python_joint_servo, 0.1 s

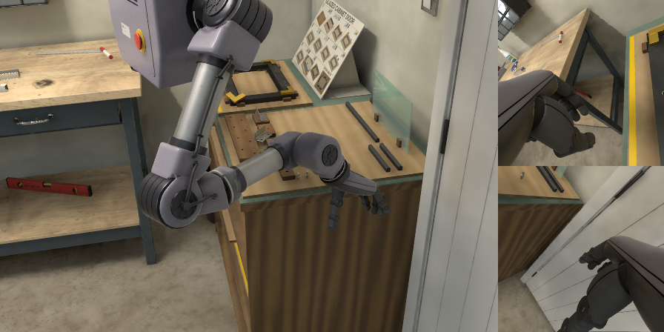R joints -42 14 136 0 -58 8, 257 -318 93, -1 -10 -100, 100 5 -2, 96, tips 15 -12 123, 26 105 124, 5 106 125, -16 106 122, -40 102 103. L joints 2 41 86 3 -99 99, 358 640 115, -6 2 -100, 27 -96 -3, 26, tips 15 -26 125, 22 -67 125, 5 -68 125, -11 -40 66, -27 -37 60. Torso joints 598. Base. Camera -446 -1110 843, 42 75 -51, 86 -51 -4
right.servo_j([-0.734, 0.248, 2.375, 0.002, -1.012, 0.145])
right.gripper.move(0.096)
right.move_thumb(0.015, -0.012, 0.123)
right.move_index(0.026, 0.105, 0.124)
right.move_middle(0.005, 0.106, 0.125)
right.move_ring(-0.016, 0.106, 0.122)
right.move_little(-0.040, 0.102, 0.103)
left.servo_j([0.030, 0.711, 1.493, 0.055, -1.729, 1.736])
left.gripper.move(0.026)
left.move_thumb(0.015, -0.026, 0.125)
left.move_index(0.022, -0.067, 0.125)
left.move_middle(0.005, -0.068, 0.125)
left.move_ring(-0.011, -0.040, 0.066)
left.move_little(-0.027, -0.037, 0.060)
torso.move(0.598)
base.move(0.000, 0.000, 0.000)

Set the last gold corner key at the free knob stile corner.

right.servo_j([-0.735, 0.250, 2.375, 0.002, -1.011, 0.147])
left.servo_j([-0.019, 0.697, 1.558, 0.003, -1.668, 1.613])
left.move_middle(0.005, -0.068, 0.126)
left.move_ring(-0.011, -0.040, 0.067)
